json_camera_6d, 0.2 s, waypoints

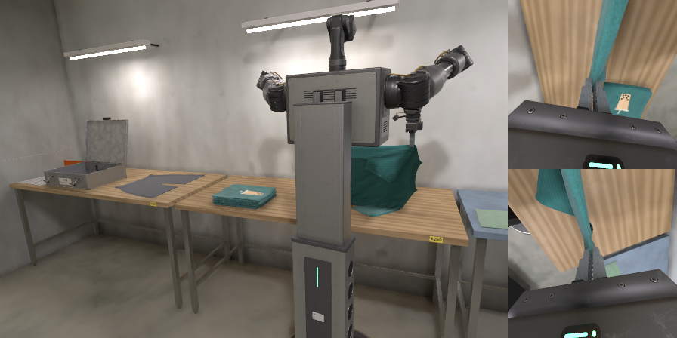R 800 -125 1637, 11 95 30, 55 -31 78, 4. L 292 -174 1975, 11 95 31, -55 31 -77, 5. Base. Camera 646, -6 -97 -23
{"right": {"position": [0.800, -0.125, 1.637], "rotation": [-0.829, -0.079, 0.553, 0.548, -0.311, 0.777], "gripper": 0.004}, "left": {"position": [0.292, -0.174, 1.975], "rotation": [0.826, 0.083, -0.558, -0.553, 0.315, -0.772], "gripper": 0.005}, "base": [0.000, 0.000, 0.000]}

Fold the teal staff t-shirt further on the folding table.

{"right": {"position": [0.814, -0.106, 1.660], "rotation": [-0.829, -0.080, 0.553, 0.546, -0.327, 0.771], "gripper": 0.006}, "left": {"position": [0.305, -0.155, 1.999], "rotation": [0.826, 0.084, -0.557, -0.551, 0.331, -0.766], "gripper": 0.000}, "base": [0.000, 0.000, 0.000]}
